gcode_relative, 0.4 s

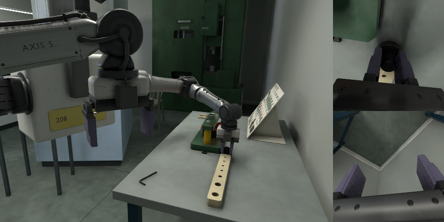R 504 -125 1138, 0 0 -100, 30 96 0, 94. L 391 519 859, -1 0 -100, 92 39 -1, 26. Base. Camera 842 -364 1288, -66 71 -26, 73 68 1

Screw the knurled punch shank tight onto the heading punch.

T2 G91 G1 X0.0 Y0.2 Z5.9 A0.0 B0.0 C0.3 S0.0
